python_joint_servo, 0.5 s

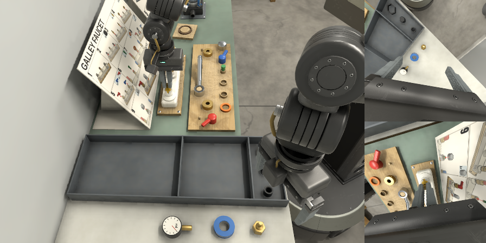R joints 102 18 -127 70 -61 21 -97, 634 -245 103, 1 0 -100, 88 -48 0, 7. L joints 110 24 -110 78 -83 20 142, 602 250 239, 0 0 -100, 0 100 0, 110. Torso joints 785. Camera 838 406 761, -22 -58 -78, -90 42 -7
right.servo_j([1.775, 0.311, -2.224, 1.222, -1.065, 0.373, -1.694])
right.gripper.move(0.007)
left.servo_j([1.927, 0.427, -1.913, 1.363, -1.454, 0.354, 2.471])
left.gripper.move(0.110)
torso.move(0.785)

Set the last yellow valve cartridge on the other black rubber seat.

right.servo_j([1.771, 0.304, -2.228, 1.208, -1.069, 0.384, -1.699])
right.gripper.move(0.024)
left.servo_j([1.927, 0.428, -1.912, 1.364, -1.455, 0.354, 2.472])
